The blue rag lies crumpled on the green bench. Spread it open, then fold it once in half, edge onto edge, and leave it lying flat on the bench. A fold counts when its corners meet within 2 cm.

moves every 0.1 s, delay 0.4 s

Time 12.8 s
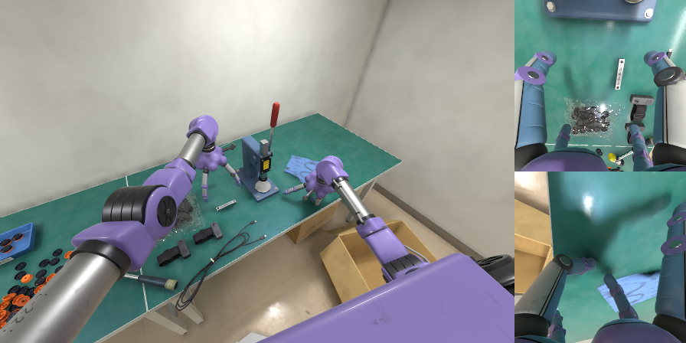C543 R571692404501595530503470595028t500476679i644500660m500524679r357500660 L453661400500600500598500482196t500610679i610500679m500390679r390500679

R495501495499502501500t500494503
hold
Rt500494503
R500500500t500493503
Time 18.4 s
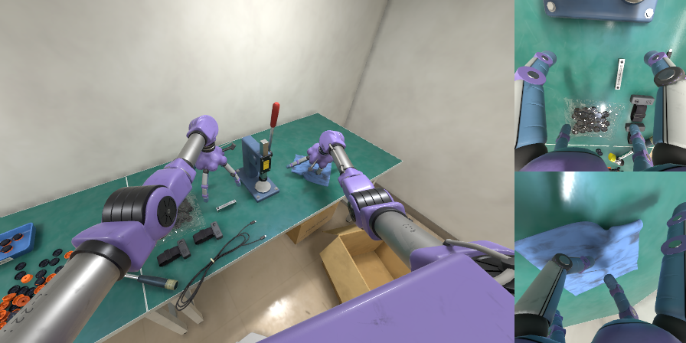C543 R581685452494592539485460590031t500474680i644500660m500524679r357500660 L453661400500600500598500482196t500610679i610500679m500390679r390500679

R505516489499495500500
R502512494499498500500
R501505498
R500501499
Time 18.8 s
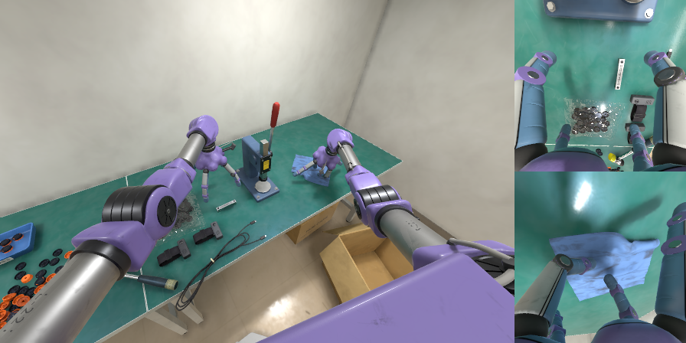C543 R586687444491595529470470591028t500476679i644500660m500524679r357500660 L453661400500600500598500481196t500610679i610500679m500390679r390500679

hold
hold
hold
hold
R500501500
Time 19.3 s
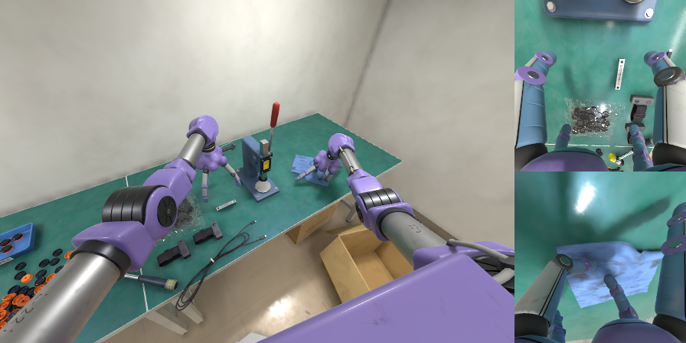C543 R587691441490596527466471589028t500476679i644500660m500524679r357500660 L453661400500600500598500482196t500610679i610500679m500390679r390500679

R500504500
R500505500
R500505500
Rt500497502
Rt500496503
R501504497t500495503
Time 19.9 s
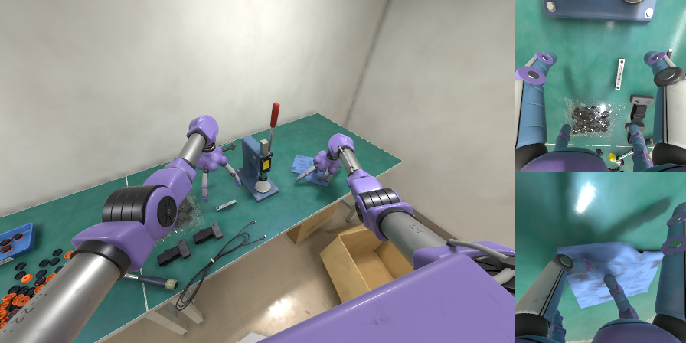C543 R587692441490596527466471589026t500478678i644500660m500524679r357500660 L453661400500600500598500481196t500610679i610500679m500390679r390500679

R503504489t500494503
R506504481500499500500t500493503
R507504477t500492504
R507505477500499500500t500491504
R507505477t500490504
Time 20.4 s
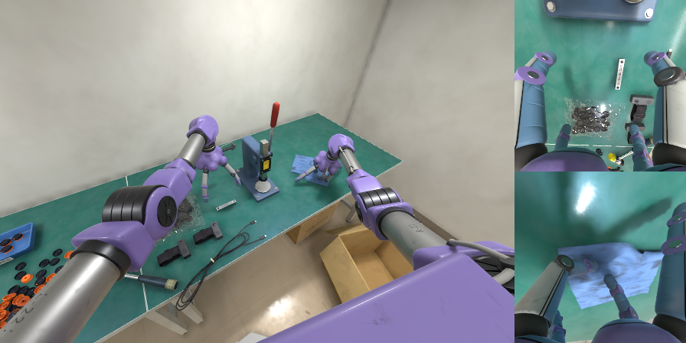C543 R588692441490596527466471589024t500480677i644500660m500524679r357500660 L453661400500600500598500481196t500610679i610500679m500390679r390500679

R507505477499498501500t500489505
R507505477t500489505
R507506477t500488505
R507506478500499500500t500487505
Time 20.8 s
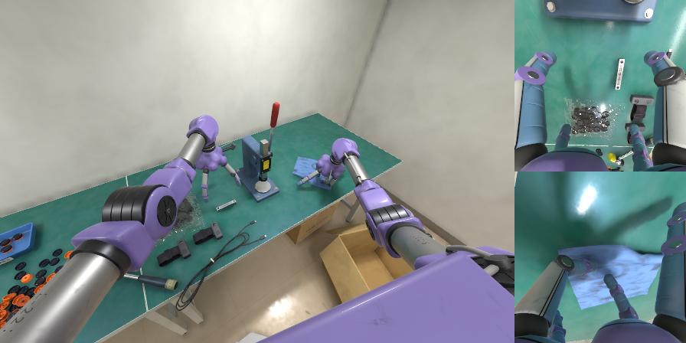C543 R590692433490596527465471589024t500480677i644500660m500524679r357500660 L453661400500600500598500481196t500610679i610500679m500390679r390500679

R506505482t500487506
R503505490499499501500t500486506
R501506496t500486506
Rt500486506
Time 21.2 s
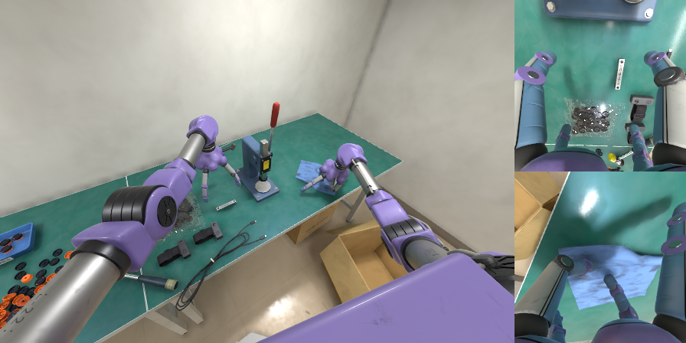C543 R593692424490596527464471589024t500480677i644500660m500524679r357500660 L453661400500600500598500481196t500610679i610500679m500390679r390500679

hold
R500498501499500500500t500485506
R498492502497500499500
R496490506495500498500
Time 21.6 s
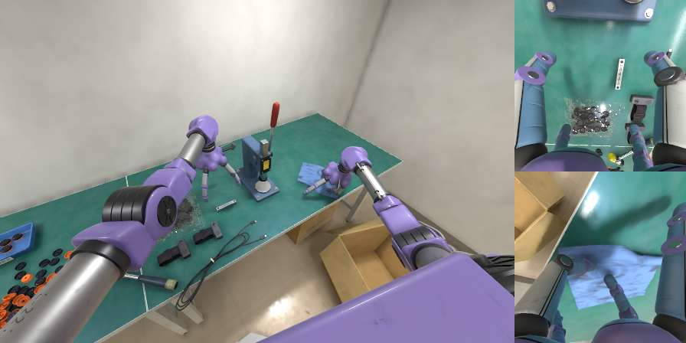C543 R594692420489596527463471588026t500478678i644500660m500524679r357500660 L453661400500600500598500481196t500610679i610500679m500390679r390500679

R492489512491500496500
R490489516488500495500t500508497
R488492518487499494500t500511496
R489496516488499494500t500510496
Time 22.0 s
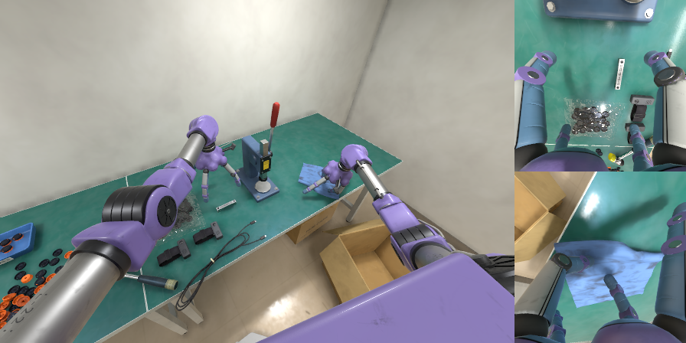C543 R594690420489596525462473589036t500468682i644500660m500524679r357500660 L453661400500600500598500481196t500610679i610500679m500390679r390500679

R491497513491499495500t500505498
R493498508494499496500
hold
R499499501499500499500
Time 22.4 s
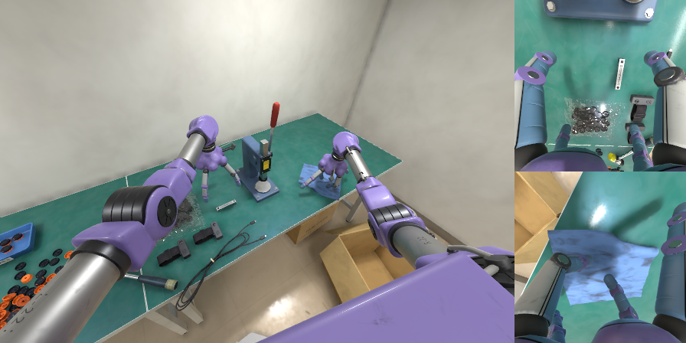C543 R590687425495599510461489591033t500471681i644500660m500524679r357500660 L453661400500600500598500482196t500610679i610500679m500390679r390500679

hold
hold
Rt500489498i506500494m500508500r494500494
Ri497500502r502500502
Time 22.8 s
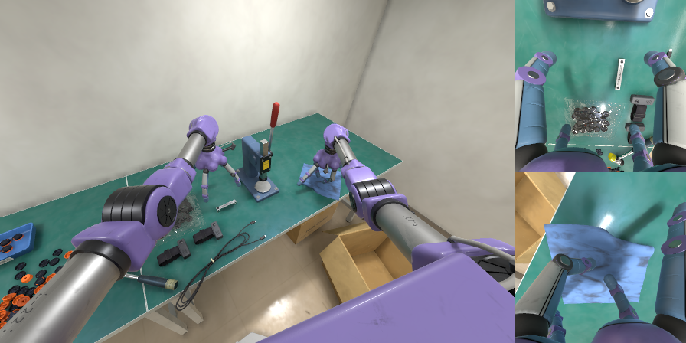C543 R587686429499600500459500591029t500476679i644500660m500524679r357500660 L453661400500600500598500481196t500610679i610500679m500390679r390500679

Rt500487499i489500509m500518506r511500509
Rt500482501i484500512m500518505
Rt500481502i483500511m500518505r509500507
Rt500486501i483500510m500519503
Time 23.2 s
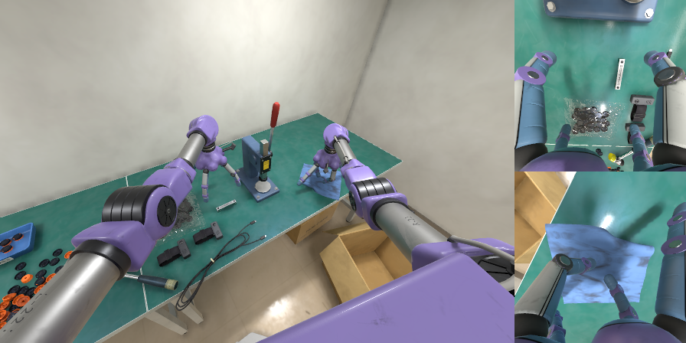C543 R588686429500600499459500591032t500474679i644500659m500525679r356500660 L453661400500600500598500481196t500610679i610500679m500390679r390500679

Ri482500509m500519502
Ri482500508m500517501
Ri481500507m500516500
Ri481500506m500515499
